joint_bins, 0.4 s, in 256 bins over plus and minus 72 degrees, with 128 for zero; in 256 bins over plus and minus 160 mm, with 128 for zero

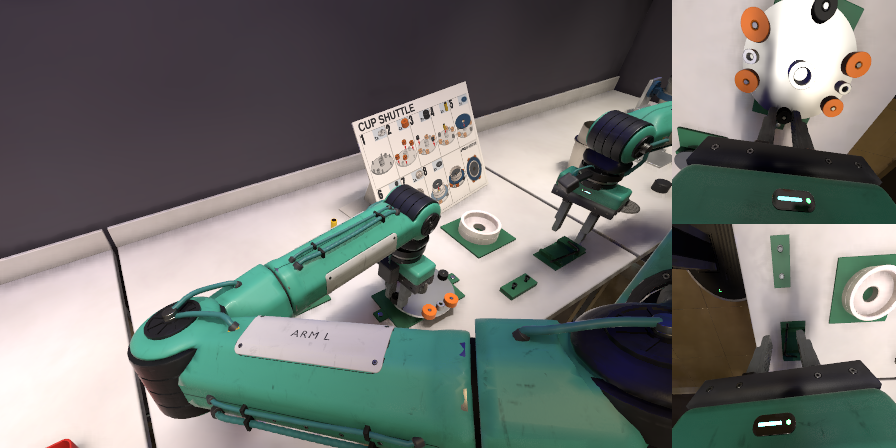R joints 84 56 -90 142 -97 90 -14, 360 -202 980, 0 0 -100, 98 17 0, 36. L joints 66 46 -83 126 71 -91 -1, 433 164 902, 0 0 -100, -98 -17 0, 21. Torso joints 663. Base. Camera 78 487 1471, 68 -36 -64, -47 -88 0

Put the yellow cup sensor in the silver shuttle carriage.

128 128 128 128 128 128 128 84 129 128 129 128 129 127 128 76 128 128 128 128
